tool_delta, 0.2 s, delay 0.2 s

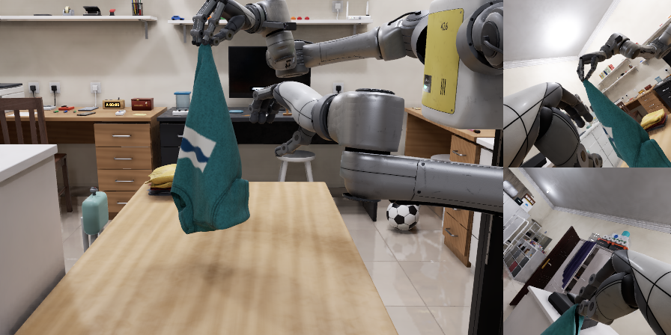R -97 -15 1058, -53 67 -52, -48 -74 -47, 0, tips 17 43 135, 25 54 136, 6 51 136, -11 51 132. L 40 141 832, -43 65 63, 37 76 -53, 50, tips 13 -18 134, 25 -84 135, 7 -84 135, -11 -84 131. Base. Camera 1222, 0 24 97, 100 0 0

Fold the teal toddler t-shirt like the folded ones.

R493498498502493507500t502518494i498490496m500496497r500501500 L504496504497499503498t500499500i500501500m500501500r500501500 B500500500
